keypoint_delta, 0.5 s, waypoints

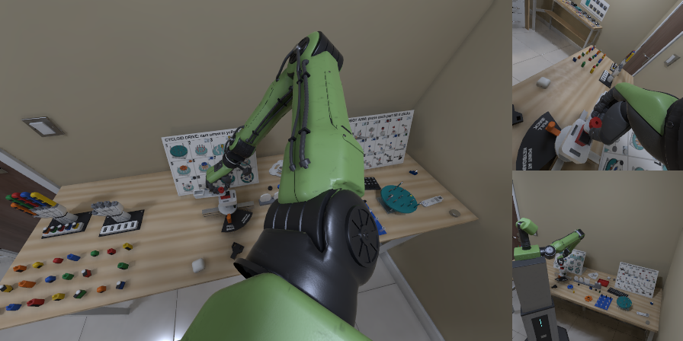R -139 563 376, 2 100 0, -98 2 -21, 18, tips 14 29 124, 24 62 125, 6 63 125, -10 40 60. Base. Head -58 50. Camera 757, 0 77 64, 100 0 0

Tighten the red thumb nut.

R505501514476500465504498483t501502500i500499500m500499500r500500498 B500500500
